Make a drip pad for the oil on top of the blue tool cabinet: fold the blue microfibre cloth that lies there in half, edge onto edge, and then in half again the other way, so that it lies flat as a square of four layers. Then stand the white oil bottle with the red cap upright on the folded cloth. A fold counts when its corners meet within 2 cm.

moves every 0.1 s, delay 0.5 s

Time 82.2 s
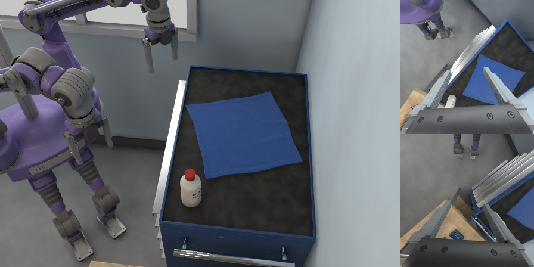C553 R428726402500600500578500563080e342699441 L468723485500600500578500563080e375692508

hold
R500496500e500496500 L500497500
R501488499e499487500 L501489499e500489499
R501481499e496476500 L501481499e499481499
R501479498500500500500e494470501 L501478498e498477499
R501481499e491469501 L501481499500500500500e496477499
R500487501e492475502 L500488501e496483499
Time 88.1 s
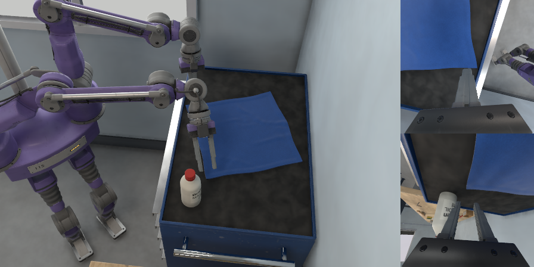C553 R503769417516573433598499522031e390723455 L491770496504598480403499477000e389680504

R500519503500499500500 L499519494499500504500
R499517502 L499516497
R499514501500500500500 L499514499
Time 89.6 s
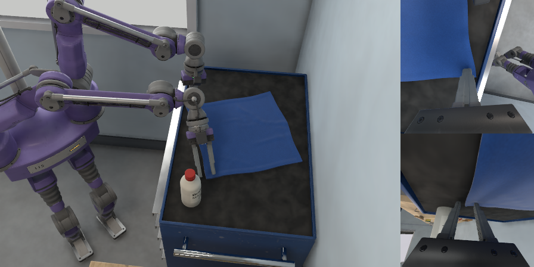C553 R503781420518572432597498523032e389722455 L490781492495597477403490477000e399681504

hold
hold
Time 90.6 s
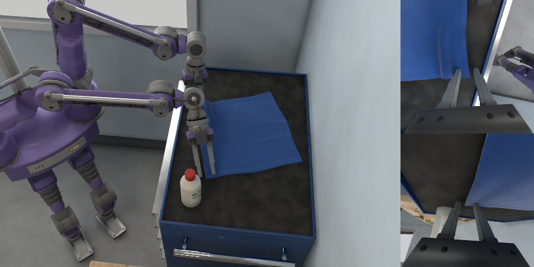C553 R503781420518572432597498523032e389722455 L491781492496598478403491476031e398681504

R499504499501500501495 L500504500500500501495
R500505499
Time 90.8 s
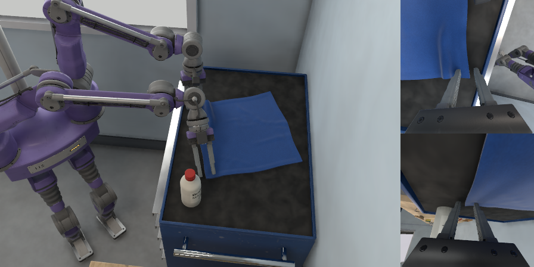C553 R503781420517572433597498523031e390723455 L491781492504598480403499476026e394680503

hold
hold
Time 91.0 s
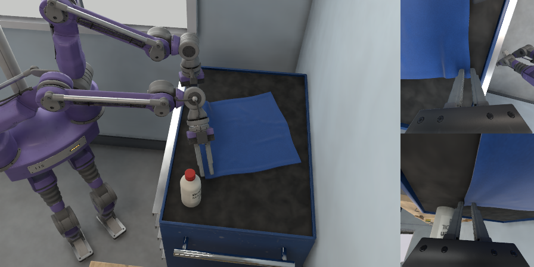C553 R503781420517572433597498523011e390723455 L491782492505598480403501476011e394680503

R501505499501500500490
hold
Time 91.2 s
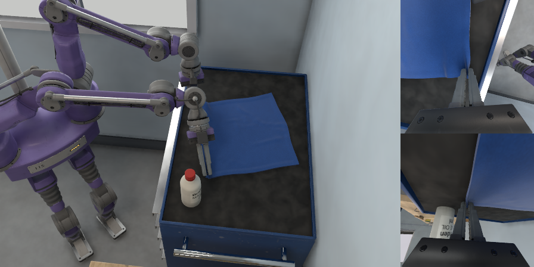C553 R503781420517572433597499523005e390723455 L491782492505598480403501476004e394680503

hold
R499496498501499500500 L499495500
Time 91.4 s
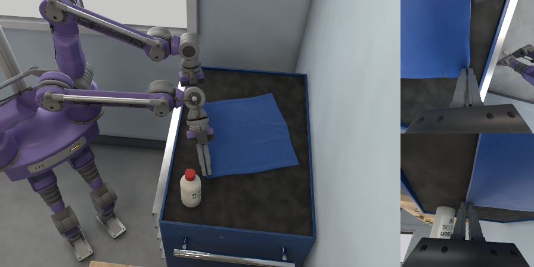C553 R503781420517572433597499523005e390723455 L491782492505598480403500476005e394680503

R498486498501497498500 L497485499
R496475498501495496500 L494474498
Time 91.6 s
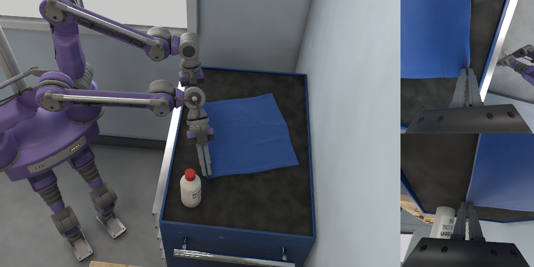C553 R503781420517572433597498523003e390722455 L491782492505598480403500476005e394680503

R495468499501494495500 L491467498
R493466499502493494500 L489465498
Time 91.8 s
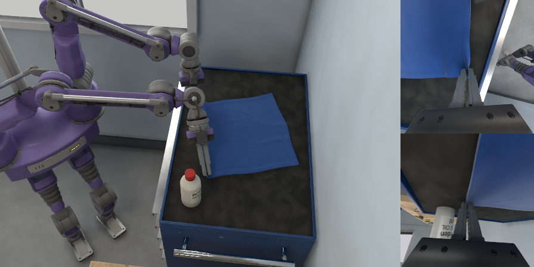C553 R503781420518572433597498523003e389722455 L491782492505598480403500476005e394680503

R493467498502493494500 L488466497
R492468498502493494500 L486468496
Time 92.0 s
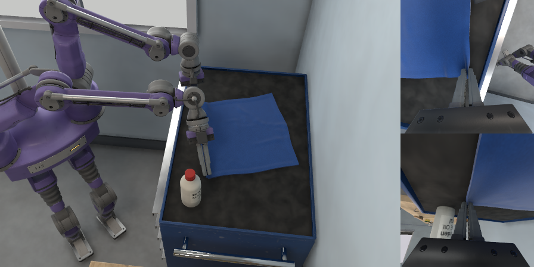C553 R503779420519572434597497525003e387719455 L491780492505598480403500476005e392680504

R491470498502492494500 L484470496
R490474498501493494500 L483473496
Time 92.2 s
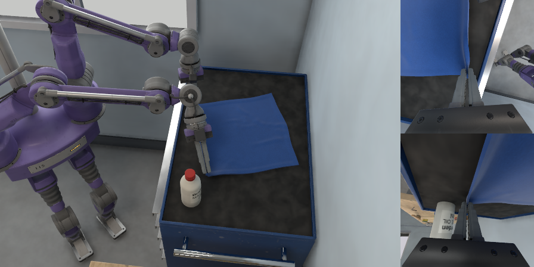C553 R502773419524572435596494528003e383713454 L489773492504598480403500476005e387680504

R490479498501495495500 L485478497
R495488499501496497500 L491487498
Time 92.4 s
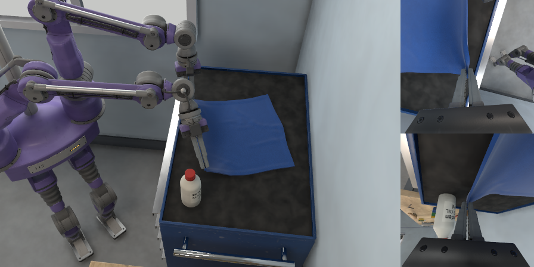C553 R500763419532572438593488534003e377706452 L486763491505598481403500476005e382680504

R499496500 L497496499
L500500499
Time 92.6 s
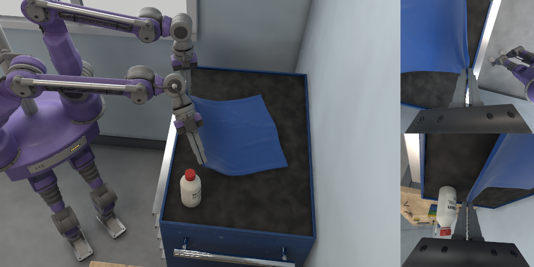C553 R499758419537572441591484538003e370700451 L484758490505598481403500476005e377680504

R500500500
hold
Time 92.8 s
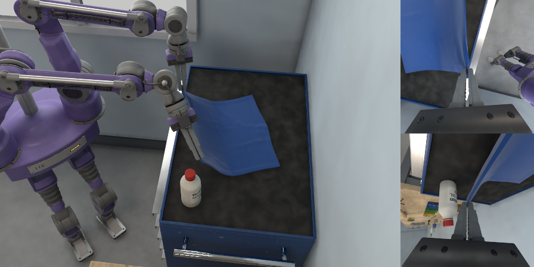C553 R496752418543570443588480542003e365696450 L480752489505598481403500476005e373680504

hold
hold
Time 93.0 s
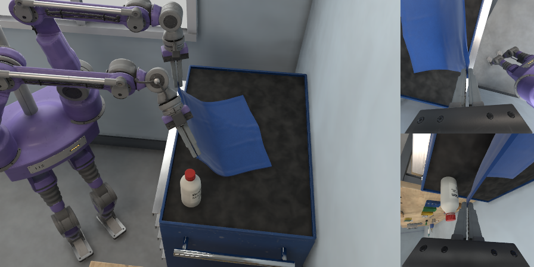C553 R495750418546570445587478544003e364695450 L478750489505598481403500476005e372681504

hold
hold
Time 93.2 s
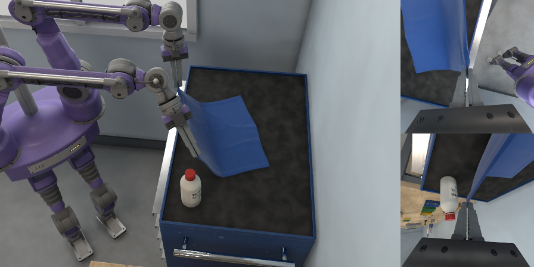C553 R496750418546570445587478544003e364695450 L478750489505598480403500476005e372681504

hold
hold
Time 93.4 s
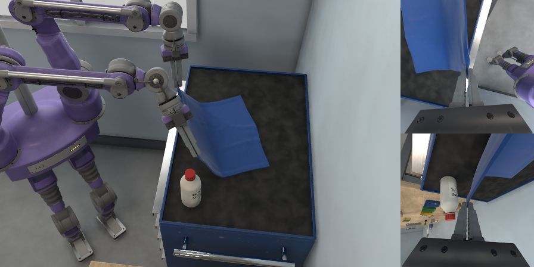C553 R495750418546570445587478544003e364695450 L478750489505598480403500476005e372681504

R515500503501496496500 L515500504
R531501506501492491500 L530501507
R541504508502490489500 L540505508
R544506509502489489500 L543508508
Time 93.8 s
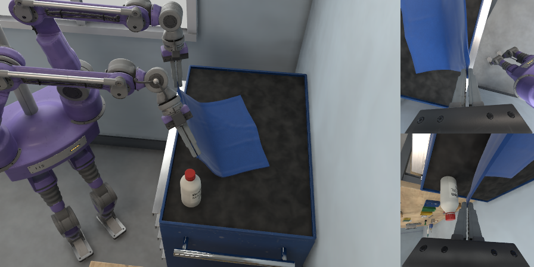C553 R495750418546570445587478544003e364695450 L478750489504598480403500476005e372681504

R544508509503489489500 L543511508
R543510508503490488500 L542514509
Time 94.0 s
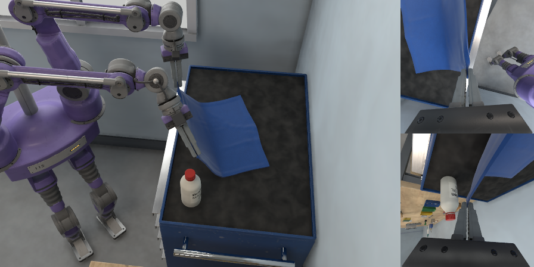C553 R498750418549569446585476546003e364695450 L481750489505598480403500477005e374680504

R542513508504490489500 L541517509
R541516509504491490500 L539520508
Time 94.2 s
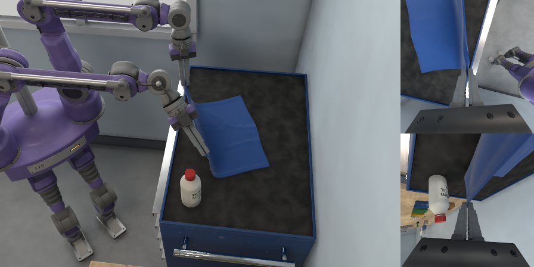C553 R507751420558566451580469552003e367697450 L489751491504598480403500476005e383680504

R538519508504492491500 L537523507
R535521507504492492500 L534525507
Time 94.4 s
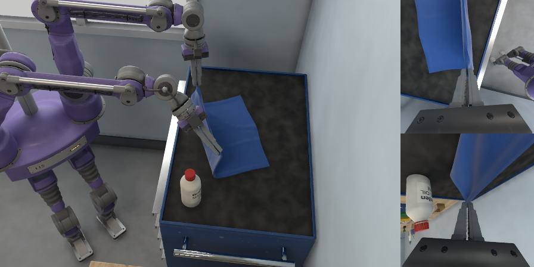C553 R517752422566562457572462557003e372701449 L499753493504598480403499477005e393680504

R530522506504493493500 L529525506
R525522505503495495500 L525524505
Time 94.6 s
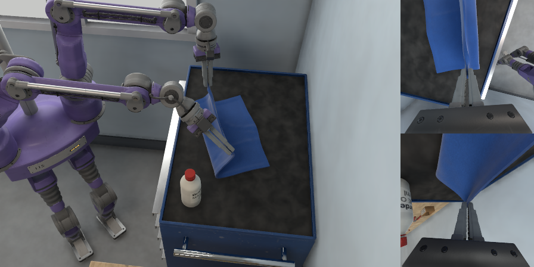C553 R526755424574557464565454561003e377706449 L508757495504598480403499476005e403682504

R519520504503496496500 L519522504
R514518503502496496500 L514520504
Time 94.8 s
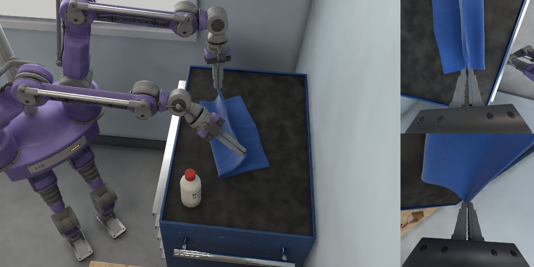C553 R535759426580553470558448563003e382712448 L517762497504598480403499477005e412684505

R510516502501497497500 L510517503
R507514501501499499511 L507513501500500500510
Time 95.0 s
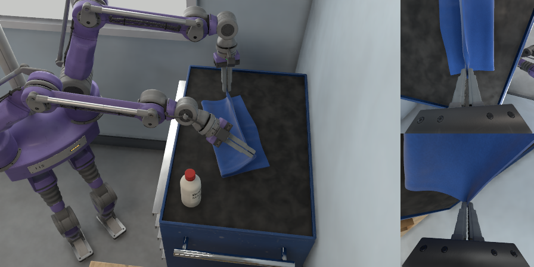C553 R543766428584549477551443564003e386718447 L525769499504598480403499477005e419687505

R504508501 L504508500
hold
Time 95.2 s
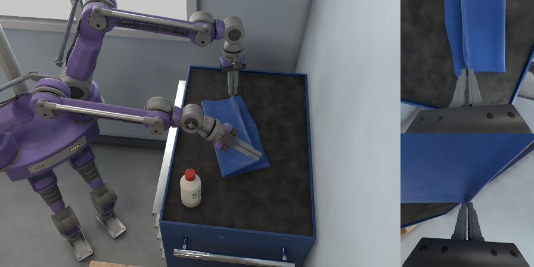C553 R546769429586547480548441565003e390724447 L528773499504598480403499477005e424690506

hold
hold
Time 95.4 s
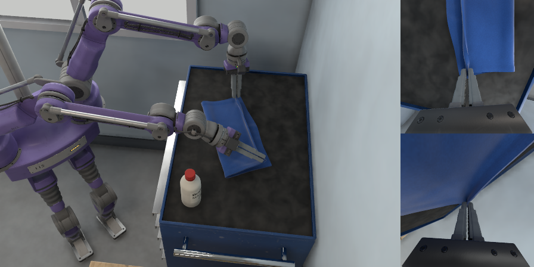C553 R549773429587545482545439565003e392727447 L530777500504598480403500476005e427691506

hold
hold
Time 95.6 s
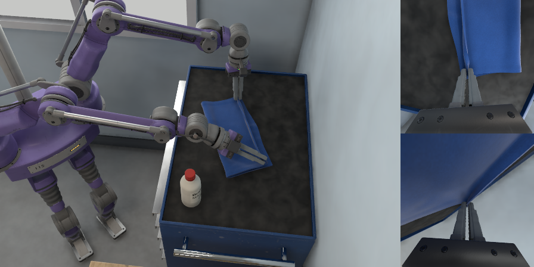C553 R550775429587546482545439565014e393729447 L531779500504598480403499477009e429692506

hold
R499489505498495502500 L502489501502506499500
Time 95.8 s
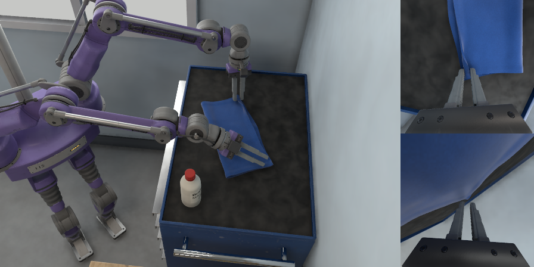C553 R550775429587545482545439565014e393729447 L531779500504598480403499477015e429692506

R498479510496490505500 L505478502503513499500
R494477516495488507500 L504476502503516499500
R490480521494487507508 L503479502503517499508
R485483526493486507500 L502482502504518498500
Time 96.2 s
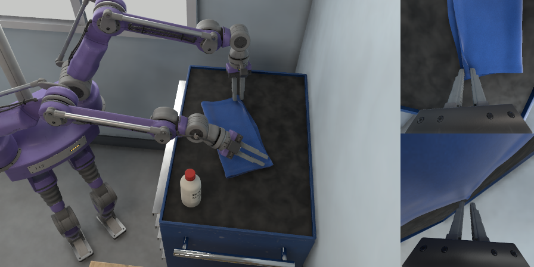C553 R550775429587545482545439565014e393729447 L531779500504598480403499477015e429692506

R482487528493486507516 L500486502504518498516
R479490530493487507500 L499490502503517498500
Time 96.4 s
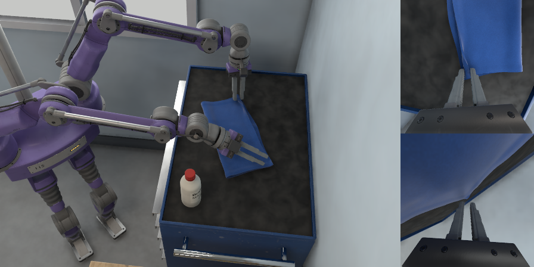C553 R549771431587547486543441568014e392728446 L532775500504598482401501483015e429692506

R477494532493487507508 L499493502503517497508
R476497533492487506500 L498495502503518497500
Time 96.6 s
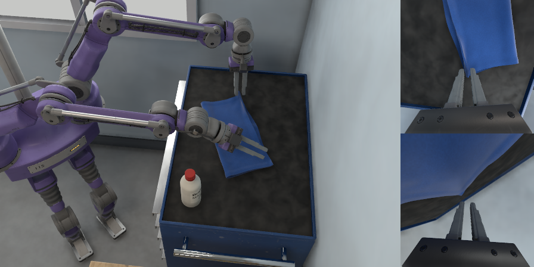C553 R548766435585552492539447575014e390725447 L533770501502599484400501496015e429692506

R476498533492487506500 L498497501503518497500
R476500533492487506500 L498498501503518497500
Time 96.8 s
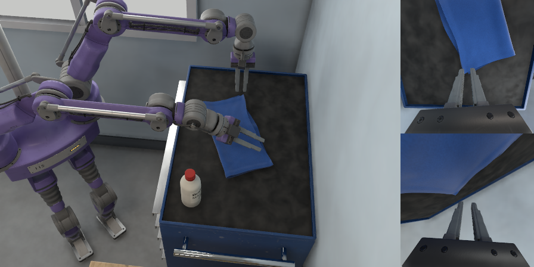C553 R544763441583556498534453582028e388720448 L533766501501599487401503510024e429692506

R476502532492488506500 L498500501502517497500
R477503532491488506500 L498501502502517497500
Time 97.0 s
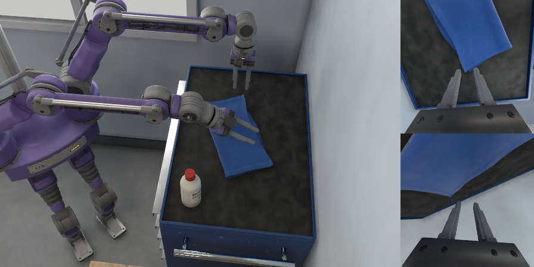C553 R539761448580560503527459587036e384715449 L533764502501599489403504523037e428692505

R478504532491488505500 L499502502502518497500
R478505531491488504500 L499503502502518496500
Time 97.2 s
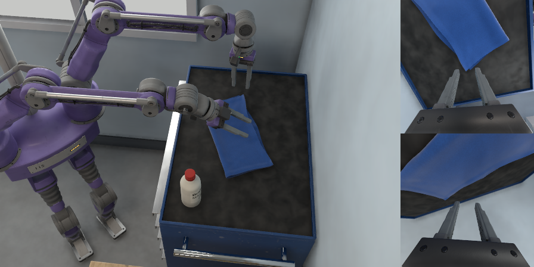C553 R533760455577564507520466592038e381710451 L533764502502600491407506537038e427691505

R479505530491488504500 L499503502501517496500
R480505530490488504500 L499504502501517496500
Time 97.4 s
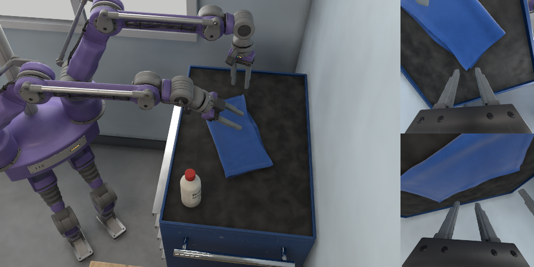C553 R528761462573567510512473595038e378707453 L532763502504600493413507549038e426691505

R480507530490488504500 L500505502501518496500
R480508530490488503500 L500506502501518496500
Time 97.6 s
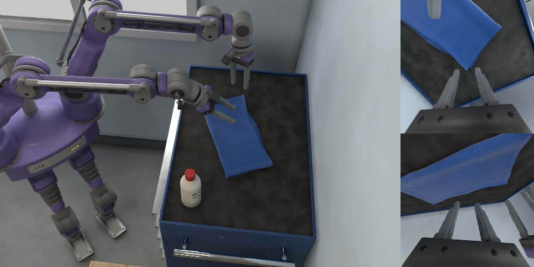C553 R523761469569571512504480598038e376704455 L532763503505600493421508561038e425690505

R481509529490489502500 L500507502500517496500
R481510528491489502500 L500508501500516496500
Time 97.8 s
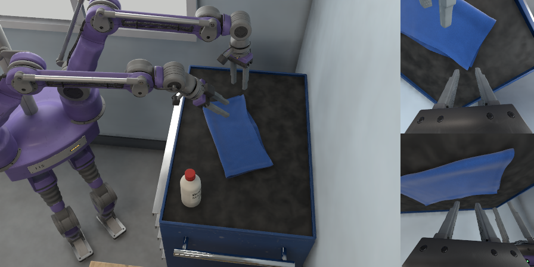C553 R518762476566574513495487599038e373702456 L532764503507600494431509571038e423689505

R483509525492490502500 L500508501500515497500
R490506515494494501500 L500505501500510498500
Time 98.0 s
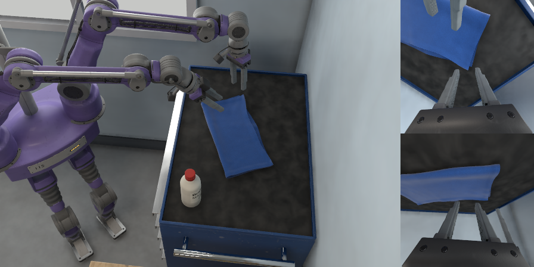C553 R513764483563577513486495599038e372701459 L531765504509599494441511580038e422689505

R497503506 L500502501
L500501500
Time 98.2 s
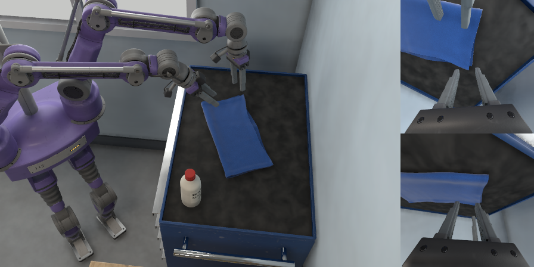C553 R509766489560579512477502597038e370700461 L531767504511599493453512588038e421688505

R500500500
hold
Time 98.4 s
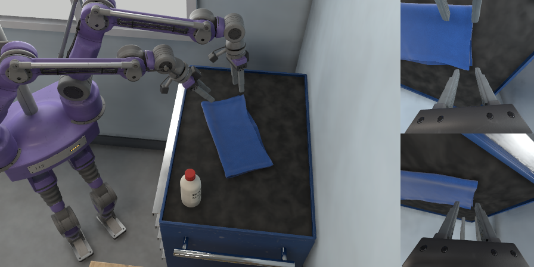C553 R504768495558580512469508595038e369699462 L531769504513599491465513593038e421688505

hold
R504510497500498501500 L497510500501495499500
